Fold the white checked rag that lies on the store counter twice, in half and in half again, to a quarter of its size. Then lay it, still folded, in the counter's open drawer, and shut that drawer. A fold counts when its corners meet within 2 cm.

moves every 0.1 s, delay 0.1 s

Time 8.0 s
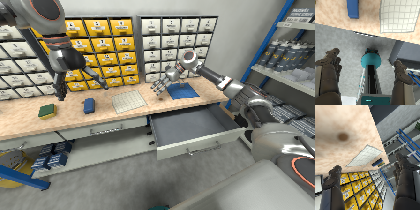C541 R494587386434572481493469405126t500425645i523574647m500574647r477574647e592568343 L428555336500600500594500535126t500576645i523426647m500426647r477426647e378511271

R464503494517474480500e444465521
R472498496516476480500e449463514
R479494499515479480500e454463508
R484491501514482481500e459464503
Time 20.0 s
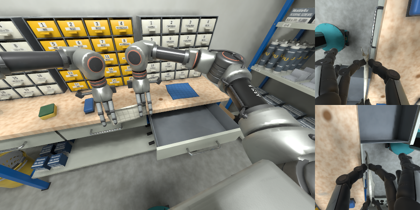C541 R480588353499600501528501404000t500491646i523580644m500508647r477580644e562540349 L441591342500600501473499596000t500510645i523422645m500492647r477422645e385520282

R498531509499502500500 L495524517500502500500
R495523521 L494515524
R493513529 L493509530
R492508534 L492506533
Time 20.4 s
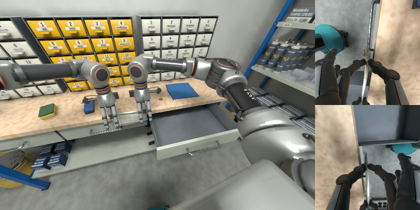C541 R479601356500600500525500403000t500491646i523578645m500508647r477578645e562546350 L439602348500600500476500597000t500510645i523422645m500492647r477422645e386527286

R491506536 L492504533
R491504534 L492503532
R491502533 L492502531
R492501533 L492501531
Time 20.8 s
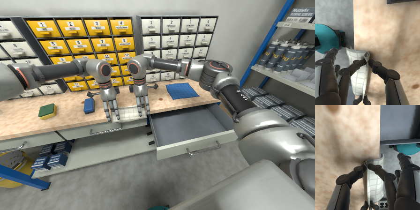C541 R475604371500600499525499403000t500491646i523578645m500508647r477578645e555548350 L436604363501600499476501597000t500510645i523422645m500492647r477422645e394533292

R492501532 L492501531
R491502532 L493501531
R492502531 L493501529
R495500519 L496501518
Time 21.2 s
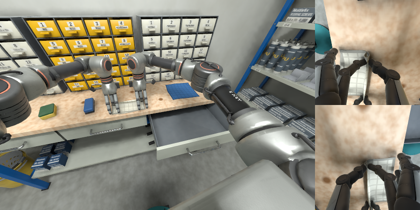C541 R471605387500600499525499403000t500491646i523578645m500508647r477578645e543549349 L432605378501600499476501597000t500510645i523422645m500492647r477422645e408542300

R498499506
hold
hold
hold
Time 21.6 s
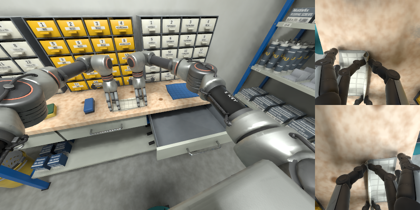C541 R470605390500600500525500403000t500491646i523578645m500508647r477578645e542549349 L431605381500600500476500597000t500510645i523422645m500492647r477422645e410543301

R500500502 L499500501
R500499502t500506496i500504498m500489494r500504498 L499499502t500495497i500495498m500509495r500495498
R499498502t500491499i500514492m500506498r500514492 L500499502t500509499i500486492m500493499r500486492
R499498502t500479499i500519488m500520499r500519488 L500499502t500520500i500483490m500479500r500483490
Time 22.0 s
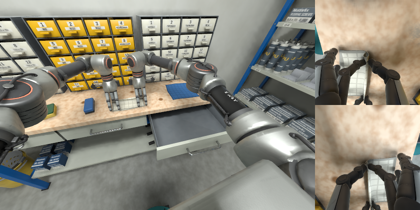C541 R470604391500600500525500403000t500490645i523580644m500508647r477580644e541549349 L431605381500600500476500597000t500511645i523420644m500493646r477420644e410543301

R499495502t500477500i500514491m500524500r500514491 L499496502t500522500i500481486m500475501r500481486
R499490502500501500500i500512491r500512491 L499492502i500487490m500481501r500487490
R498484501i500508494m500509500r500508494 L499484501t500509500i500491493m500492500r500492493
R497481499500503500500t500496500i500506495m500503500r500506495 L497477497i500496497r500496497
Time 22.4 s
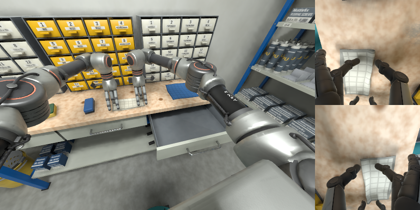C541 R470602392500600500524500403039t500471645i523596634m500528646r477596634e541548348 L431603382500600500476500597040t500529645i523402632m500471647r477401632e411542301

R496486497500509500500 L487475486t500501500
R495494496500516500500 L476476473
R493498496500518500500 L469478466
R492499495500518500500 L468479465e455474471
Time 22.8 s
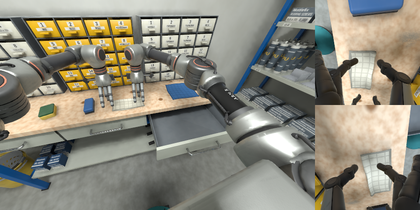C541 R468596391500600500511500401045t500468645i523602629m500531646r477602629e539545348 L425592376500600501476499597046t500533645i523398629m500469647r477397629e401534296

R493500495500518500500 L469478465499500500500
R494500495500518500500 L470478464
R493500495499518500500 L469479464
R492500495499518500500 L468479464
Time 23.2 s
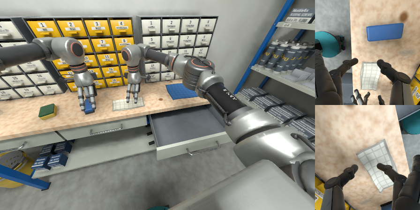C541 R465596389500600500483500402045t500468645i523602629m500531646r477602629e537545347 L412583361499600501476499597046t500533645i523398629m500469647r477397629e382524282

R493500495500518500500 L468479464
R493500495500518500500 L471480467
R493499495500518500500 L483488479
R493500495500518500500 L494496493
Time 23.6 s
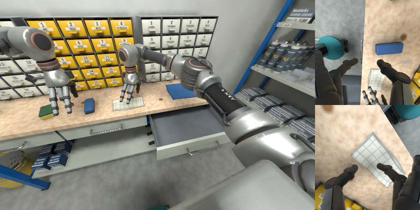C541 R462596387500600500456500410045t500468645i523602629m500531646r477602629e535545347 L398574345500600501476499597046t500533645i523398629m500469647r477397629e369519267

R493500496500518500500
R493500496500519500500
R493499495500518500500
R493499494500518500500
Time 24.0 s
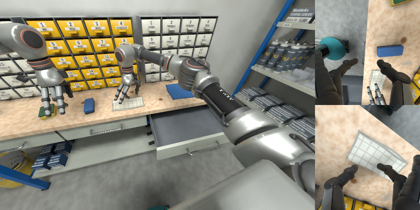C541 R459596384500600500432500427045t500468645i523602629m500531646r477602629e532544346 L397573343500600500476500597046t500533645i523398629m500469647r477397629e368518265

R493500495500518500500
R493500496500518500500
R493500495500518500500
R493500495500518500500
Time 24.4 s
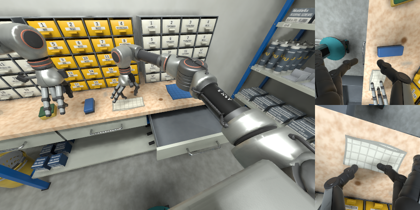C541 R456596382500600500414500448045t500468645i523602629m500531646r477602629e530544345 L397573343500600500476500597046t500533645i523398629m500469647r477397629e368518265

R493499495500518500500
R493499495500517500500
R496500497500510500500
hold
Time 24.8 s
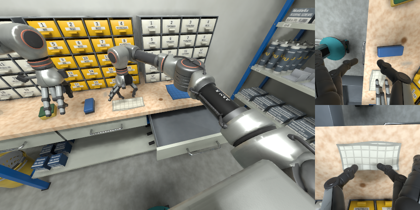C541 R452596380500600500404500474045t500468645i523602629m500531646r477602629e527544344 L397573343500600500476500597046t500533645i523398629m500469647r477397629e368518265

hold
R498514497500500501500
R495526495
R496526496
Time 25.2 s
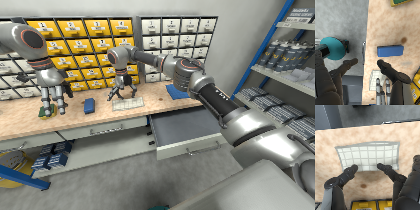C541 R452598379500600500403500476045t500468645i523602629m500531646r477602629e527545345 L397573344500600500476500597046t500533645i523398629m500469647r477397629e368519266

R498519498
R500511499
hold
hold
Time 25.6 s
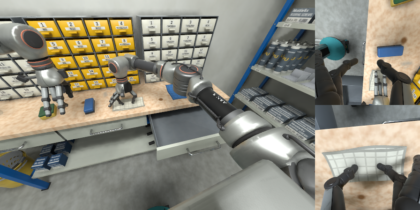C541 R451607378500600500403500476045t500468645i523602629m500531646r477602629e527550345 L397573343500600500476500597046t500533645i523398629m500469647r477397629e368518265

hold
hold
R500501500
R500502500
R500502500
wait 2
Rt500505500m500495500
R500502500
Rt500505500
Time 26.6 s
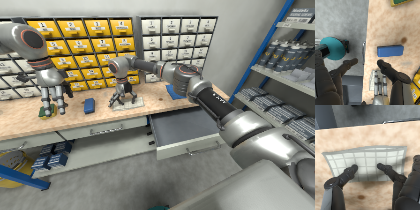C541 R451607378500600500403500476044t500468645i523602629m500530646r477602629e527550345 L397573344500600500476500597046t500533645i523398629m500469647r477397629e368518266

Rt500505500m500495500
Rt500505500
R500503500t500505500m500496500
Rt500505500m500496500
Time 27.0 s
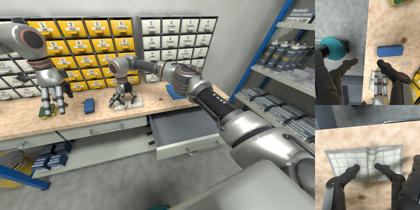C541 R451607378500600500403500476033t500473645i523602629m500524646r477602629e527550345 L397573344500600500476500597046t500533645i523398629m500469647r477397629e368519266

R500502501t500505500m500496500
Rt500505500m500496500
Rt500505500m500496500
Rt500504500m500496500
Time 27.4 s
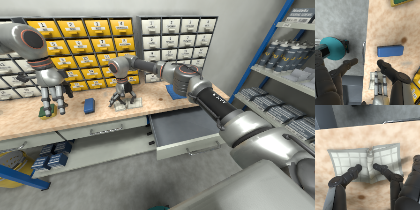C541 R451607378500600500403500476024t500478645i523602629m500520646r477602629e527550345 L397573344500600500476500597046t500533645i523398629m500469647r477397629e368519266

Rt500504500m500496500
Rt500504500m500496500
Rt500504500m500496500
R500503500t500504500m500496500
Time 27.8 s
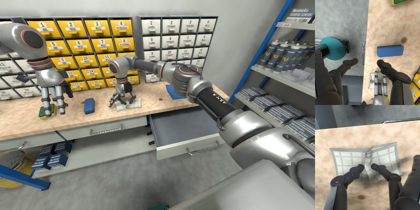C541 R451607378500600500403500476015t500483644i523602629m500516646r477602629e527550345 L397573344500600500476500597046t500533645i523398629m500469647r477397629e368519266

Rt500504500m500496500
R500502500m500496501
Rt500503501m500496501
Rt500503501m500495500
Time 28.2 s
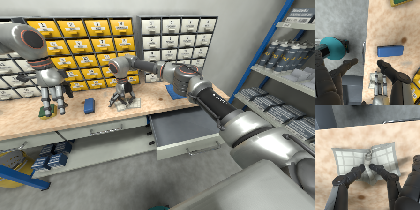C541 R451607378499600500403500476007t500487644i523602629m500512646r477602629e527550345 L397573344500600500476500597046t500533645i523398629m500469647r477397629e368519266

Rt500504501m500494500
Rt500505500m500494500
Rt500506500m500494500
Rt500503499m500495498
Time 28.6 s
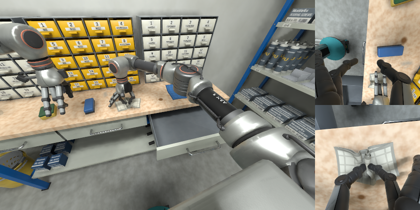C541 R451607378499600500403499476001t500489646i523602629m500508648r477602629e527550345 L397573344500600500476500597046t500533645i523398629m500469647r477397629e368519266

Rt500508497i500498502m500489495r500498502
Rt500512495i500495504m500483492r500495504
Rt500513494i500494505m500481491r500494505
Ri500494505r500494505
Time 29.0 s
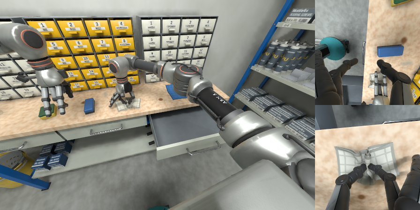C541 R451607378499600500403499476001t500490646i523599632m500508648r477599632e527550345 L397573344500600500476500597046t500533645i523398629m500469647r477397629e368519266

Ri500494505r500494505
Ri500493505r500493505
Ri500493504r500493504
Ri500493504r500493504
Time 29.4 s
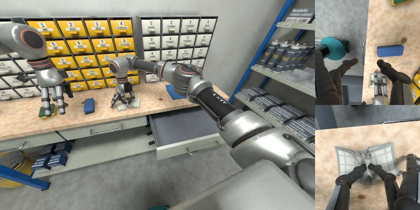C541 R451607378499600500403499476000t500490646i523592638m500508648r477592638e527550345 L397573344500600500476500597046t500533645i523398629m500469647r477397629e368518266

R500492500i500493504r500493504
R500477498i500493504r500493504
R501466495500497500500i500493504r500493504
R502461491500492500500i500493503r500493503
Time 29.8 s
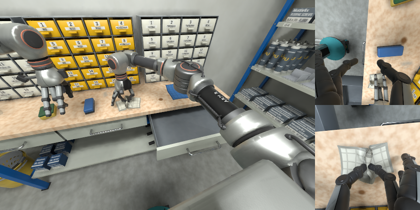C541 R451600377499600500403500476000t500490646i523584642m500508648r477584642e527547344 L397573343500600500476500597046t500533645i523398629m500469647r477397629e368518265

R505465489500487500500
R509476487500484500500
R512487486499483499500i500499501
R513493487499482499500
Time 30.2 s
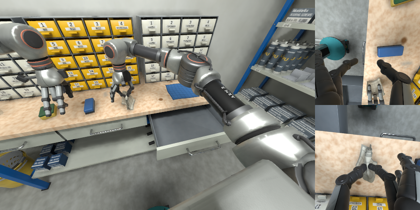C541 R454587372499600501410500456000t500490646i523578645m500508648r477578645e531540345 L397573344500600500476500597046t500533645i523398629m500469647r477397629e368518265

R513497486500482500500
R515499486500482500500
R516500486499482499500
R515500485499482499500
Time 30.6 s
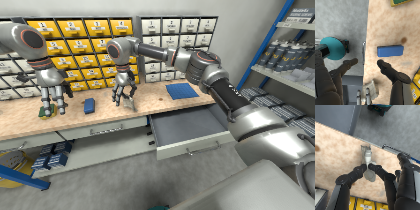C541 R460586366499600501426500433000t500490646i523578645m500508648r477578645e540539347 L397573344500600500476500597046t500533645i523398629m500469647r477397629e368519265

R515500485499482500500
R516500485499483500500
R516500485500483500500
R515499486500482500500
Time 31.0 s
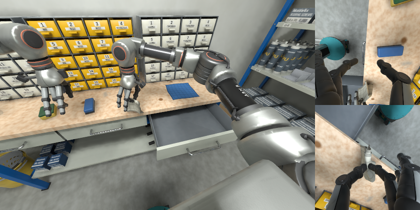C541 R467586359499600500447500415000t500490646i523578645m500508648r477578645e548539348 L397573343500600500476500597046t500533645i523398629m500469647r477397629e368518265

R515499486499482499500
R516500485499482499500
R515501486500482500500
R514502487500482500500
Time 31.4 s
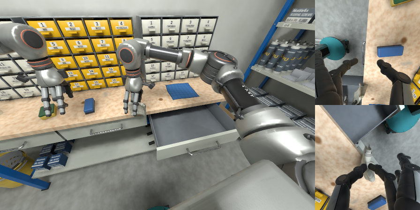C541 R474586353500600500472500404000t500490646i523578645m500508648r477578645e555540349 L397573343500600500476500597046t500533645i523398629m500469647r477397629e368518265

R512505488499482499500
R510509490499482499500
R508516493500483500500t500512495
R505525496500483500500
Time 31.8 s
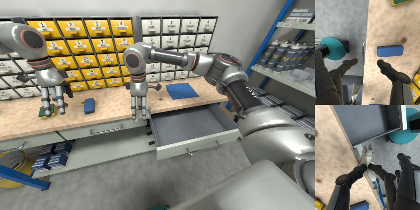C541 R480590348500600500503500400000t500490646i523578645m500508648r477578645e562543349 L397573344500600500476500597046t500533645i523398629m500469647r477397629e368519265

R502528501499484499500
R499525508499486499500
R495519518500490500500
R493513527
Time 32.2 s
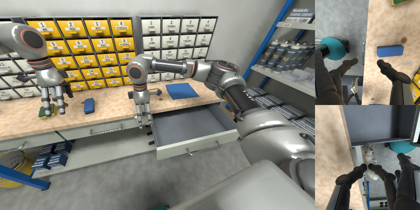C541 R480600350501600499523499403000t500490646i523578645m500508648r477578645e562548350 L397573343500600500476500597046t500533645i523398629m500469647r477397629e368518265

R492508533
R491505535
R491504535
R491503533
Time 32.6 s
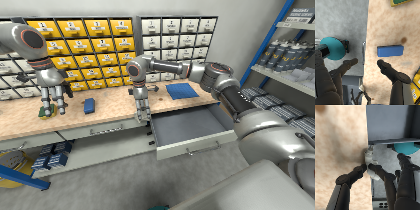C541 R476603364501600499525499403000t500490646i523578645m500508648r477578645e558550350 L397573343500600500476500597046t500533645i523398629m500469647r477397629e368518265

R492501532
R492501532
R492501532
R492501532
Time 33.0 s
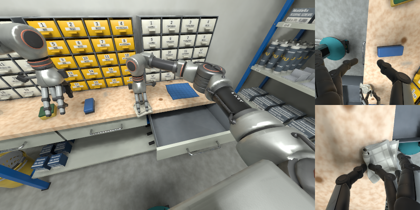C541 R472604379501600499525499403000t500490646i523578645m500508648r477578645e550551350 L397573343500600500476500597046t500533645i523398629m500469647r477397629e368518265

R494500524
R497500511
hold
hold
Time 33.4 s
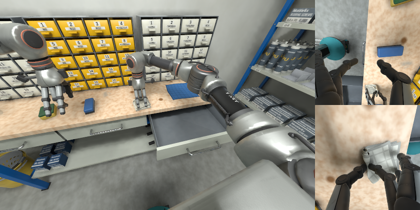C541 R470605387501600499524499403000t500490646i523577645m500508648r477578645e544551349 L397573343500600500476500597046t500533645i523398629m500469647r477397629e368518265

hold
R499499501t500510495i500503499m500484492r500502499
R499499502t500500498i500512493m500496496r500510495
R499499502t500490499i500519488m500509498r500519490
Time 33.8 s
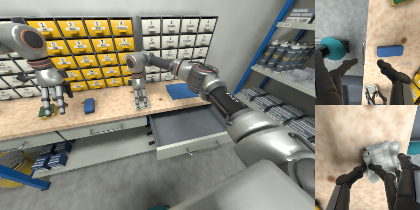C541 R470604387500600500524500403000t500490645i523579645m500508648r477578644e544551349 L397573343500600500476500597046t500533645i523398629m500469647r477397629e368518265

R499498502t500486500i500516490m500514499
R499497502t500486500i500513491m500515500r500513491
R500494502t500492500i500508494m500509501r500507494
R500486502i500506495m500503500
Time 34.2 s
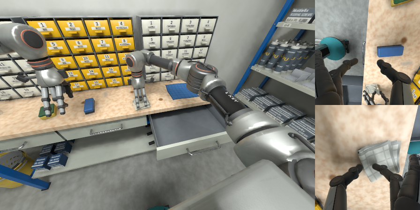C541 R470603388501600500524499403025t500478645i523598633m500521646r477597634e543550349 L397573343500600500476500597046t500533645i523398629m500469647r477397629e368518265

R499479502
R499484501
Rr500504496
hold
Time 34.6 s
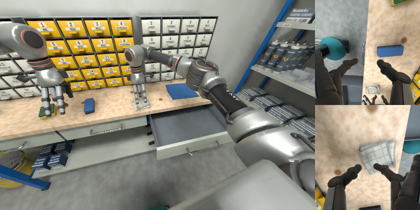C541 R470597389500600500524500403028t500476645i523602629m500522646r477598633e542547349 L397573344500600500476500597046t500533645i523398629m500469647r477397629e368518266

Rr500503498
R500501502500499500500
R501505508500492500500r500504496
R501509514501485500500r500503497
